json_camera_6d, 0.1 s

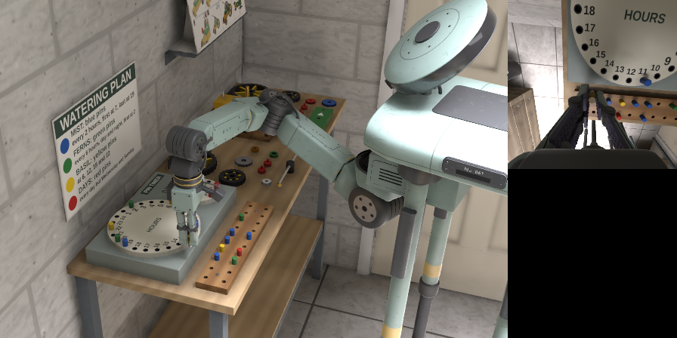R -149 156 1571, -1 86 50, 24 -49 84, 11. Base. Camera 1045, 2 -86 -51
{"arm": {"position": [-0.149, 0.156, 1.571], "rotation": [-0.972, -0.130, 0.196, 0.235, -0.486, 0.842], "gripper": 0.011}, "base": [0.000, 0.000, 0.000]}

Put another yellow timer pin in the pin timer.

{"arm": {"position": [-0.194, 0.149, 1.571], "rotation": [-0.972, -0.138, 0.192, 0.235, -0.486, 0.842], "gripper": 0.000}, "base": [0.000, 0.000, 0.000]}
